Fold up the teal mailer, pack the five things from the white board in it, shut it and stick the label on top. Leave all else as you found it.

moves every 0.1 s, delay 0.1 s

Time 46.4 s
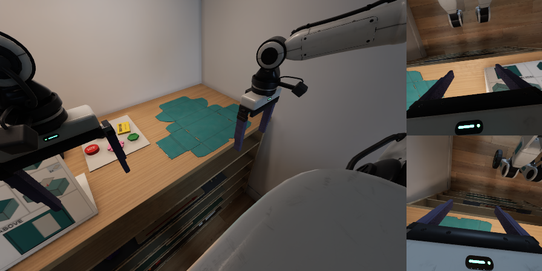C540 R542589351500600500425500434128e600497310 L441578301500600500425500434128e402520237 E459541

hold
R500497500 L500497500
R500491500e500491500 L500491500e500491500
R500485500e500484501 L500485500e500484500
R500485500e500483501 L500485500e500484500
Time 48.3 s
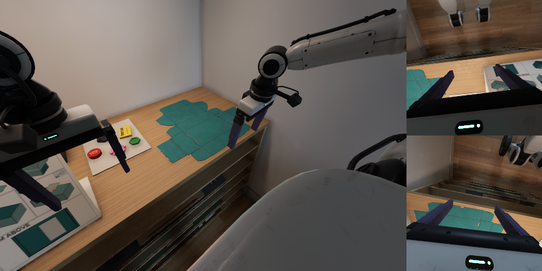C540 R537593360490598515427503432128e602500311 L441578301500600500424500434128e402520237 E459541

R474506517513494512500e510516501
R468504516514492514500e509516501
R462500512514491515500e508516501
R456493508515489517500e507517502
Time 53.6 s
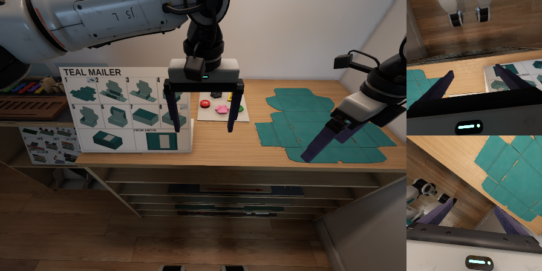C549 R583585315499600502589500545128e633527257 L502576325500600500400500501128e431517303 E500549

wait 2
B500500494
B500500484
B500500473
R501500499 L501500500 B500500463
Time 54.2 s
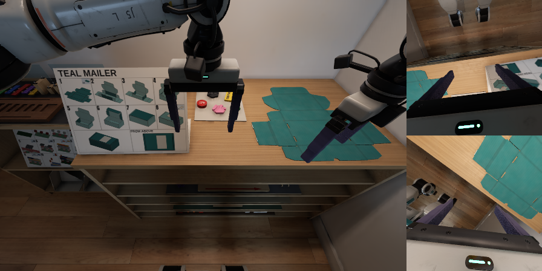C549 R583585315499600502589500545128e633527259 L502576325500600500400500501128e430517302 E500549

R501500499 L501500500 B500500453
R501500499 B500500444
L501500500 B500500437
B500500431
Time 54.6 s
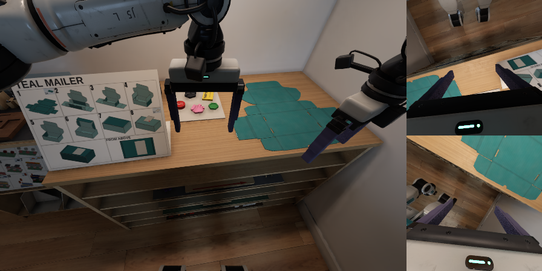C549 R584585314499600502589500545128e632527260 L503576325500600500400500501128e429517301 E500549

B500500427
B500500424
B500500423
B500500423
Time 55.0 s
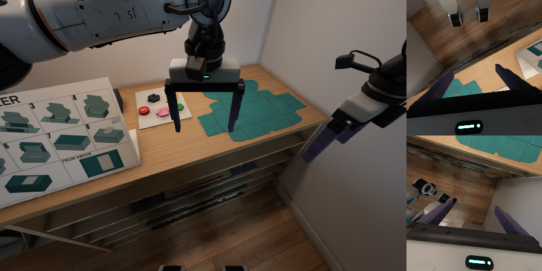C549 R584585314499600502589500545128e632527261 L503576325500600500400500501128e429517300 E500549

B500500425
B500500428
B500500433
B500500440
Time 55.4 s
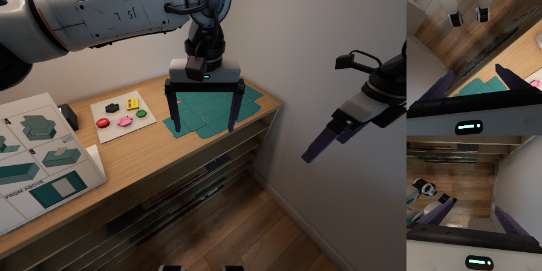C549 R583585314499600502589500545128e632527260 L503576325500600500400500501128e429517301 E500549

B500500449
B500500458
B500500467
B500500477
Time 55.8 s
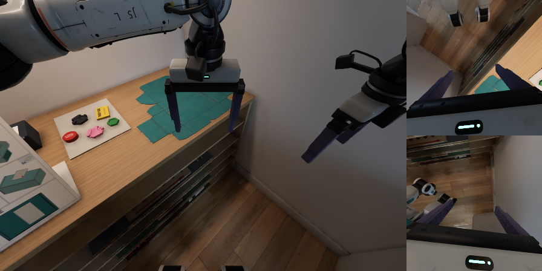C549 R583585314499600502589500545128e633527258 L503576325500600500400500501128e430517302 E500549

L499500500 B500500489
R499500501 B504500497
B514500499
B527500498
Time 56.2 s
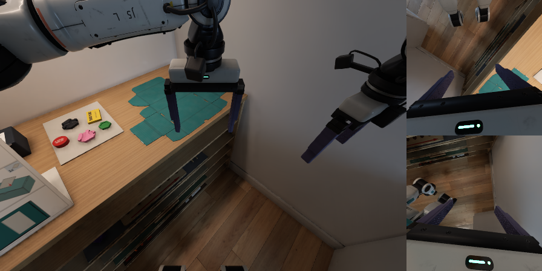C548 R583585315499600502589500545128e633527257 L503576325500600500400500501128e431517302 E500549

B540500496
B551500495
B558500495
B561500495
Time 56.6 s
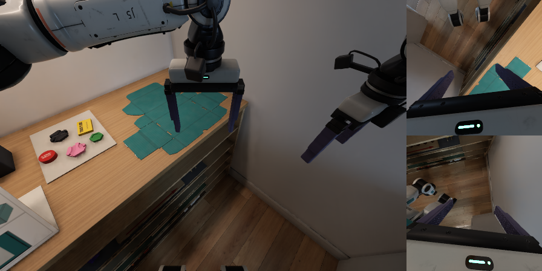C548 R583585315499600502589500545128e633527254 L503576325500600500400500501128e431517299 E500549

B561499494
B557499494
B550500495
B541500496
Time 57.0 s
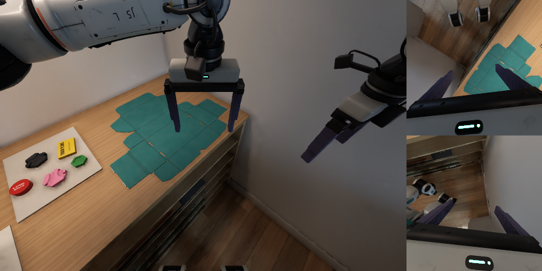C549 R583585314499600502589500545128e633527254 L503576325500600500400500501128e431517299 E500549

B530500497
R500499499 B517500499
B505500503
B499500515
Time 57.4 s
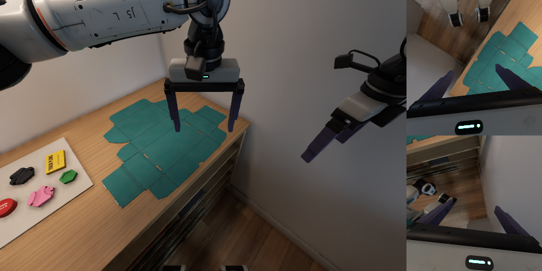C549 R583585314499600501589500545128e633527256 L503576325500600500400500501128e431517302 E500549

B498500531
R499500501 L498500501 B499500547
B501500558
R499500501 B501500564
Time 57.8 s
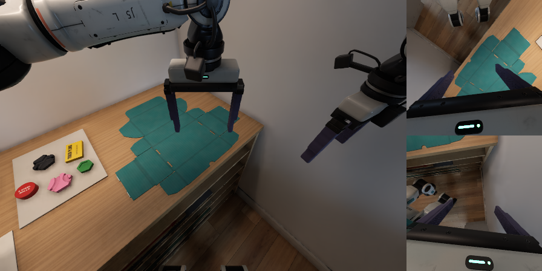C549 R583585315499600502589500545128e634527254 L502576325500600500400500501128e433517304 E500549

B501500566
L500500499 B500500562
B500500553
R500500499 B500500539
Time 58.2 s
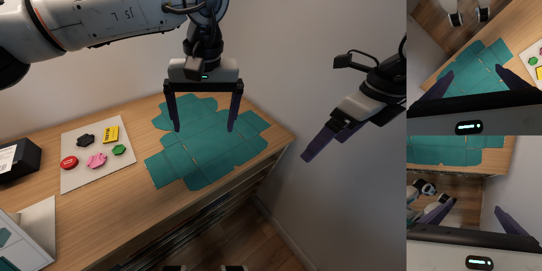C549 R583585315499600502589500545128e634527255 L502576325500600500400500501128e433517304 E500549

B500500523
R501500499 L501500500
R502500499 L501500500
hold
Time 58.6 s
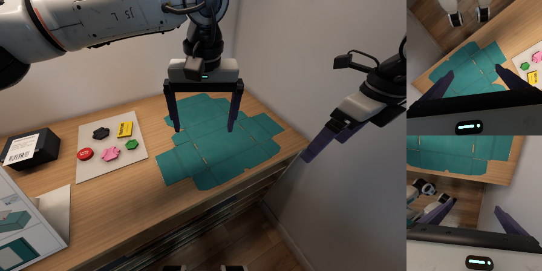C549 R583585314499600502589500545128e633527258 L502576325501600500400501501128e431517302 E500549

hold
hold
R484505520 L505508495500487500460
R468510540499500499500 L510515490500475500460
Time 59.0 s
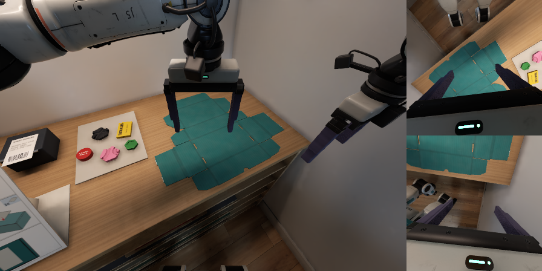C548 R583585316499600502589500545128e633527257 L503576325500600500400500498128e431517303 E500549

R461513548498499499500 L511519489500470500460
R460513549 L511519489500470500460
R461512548500499500500 L511518488500470500460
R461512548500500499500 L511518489500470500460
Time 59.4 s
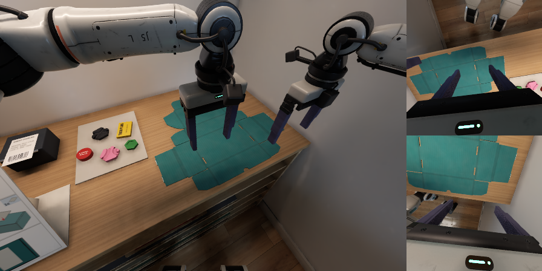C549 R566591336500600499589500546128e619526279 L508584320500600500411500455088e434519303 E500549

R461512548500500499500e448502539 L511518489500470499460
R461512548500499500500e444502534 L511518489500470499460
R462512544500499500500 L511517490500472500460
R462512540 L511516491500473500460
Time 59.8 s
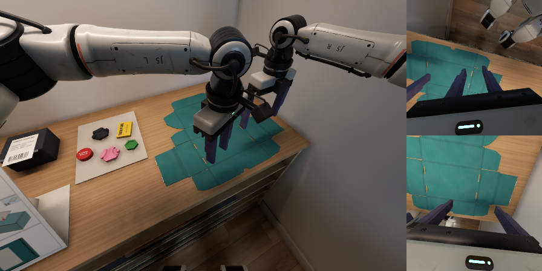C549 R550596357501600496589501546128e596527296 L512592315500600500440500420048e437521304 E500549

R457515526501500499500 L511517492500472499460
R450519508 L513520491500471499475
R449524493 L514522491500471500500
R454528483 L515522492500470500500
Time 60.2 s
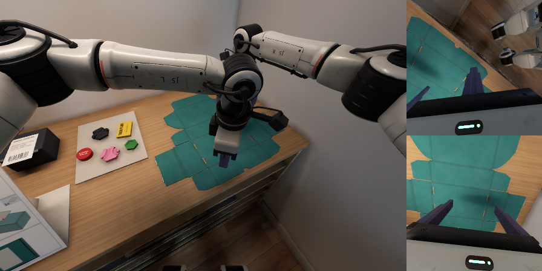C549 R530603364502600496589500546128e572532304 L518600311500600500478500402000e443524304 E500549

R469535485 L515522492500470500500e516507500
R487540493 L515522493500470499500e516505499
R497533498 L515522493500470499500e516508499
R500519500 L515521494500470500500
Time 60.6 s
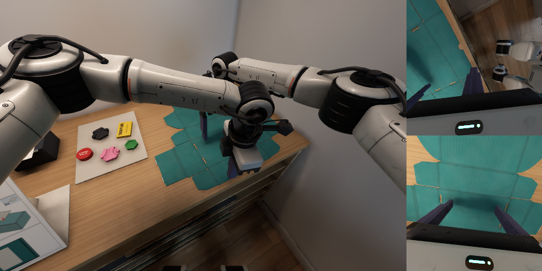C548 R519619359502600497589500546128e565538305 L524610307500600500524500403000e450527304 E500549

R500509501 L510514495500479500500
R500509500
R500507500 L501501500
hold
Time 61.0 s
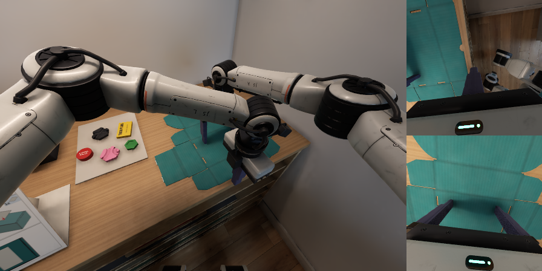C548 R519622360502600497589500546128e564542305 L528615306500600500547500411000e455530304 E500549

L500501501500500500500
hold
hold
R501511498 L498508503
R502516495 L497520505500499500500
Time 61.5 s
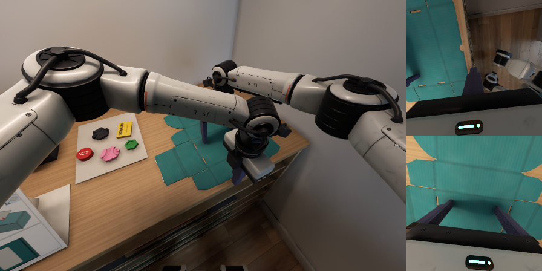C548 R519622360501600497589500546128e565542305 L528615306500600500547500411000e455530304 E500549

R503517494 L497521506
R503518494 L498514505
L497507506
L497503507
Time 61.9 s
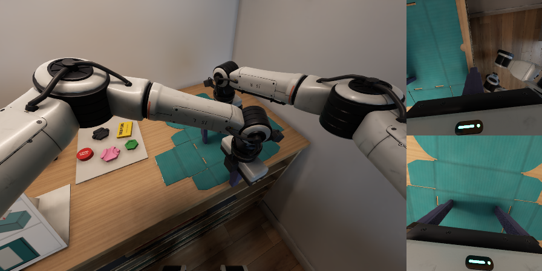C548 R519623360500600499589500546128e567542305 L527623308500600500547500412000e455534305 E500549

L497500507
L497500507
L497497506
L497492506
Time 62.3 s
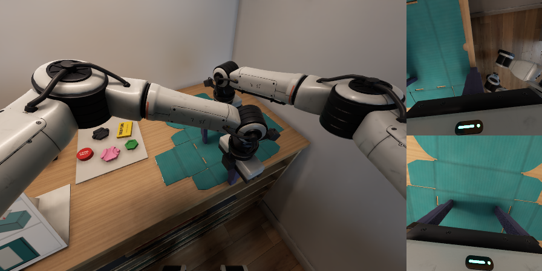C548 R519622360500600500589500546128e567542305 L526623310500600500547500412000e454535305 E500549

L497488507
L496487508
L496488509
L496489510
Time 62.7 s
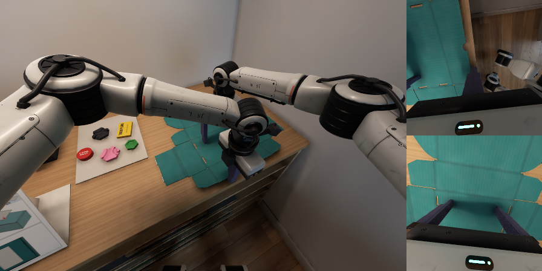C548 R519622360500600500589500546128e567542305 L525619310500600499547499412000e452533305 E500549

L498491505
L503494497
L505505492
L506519490
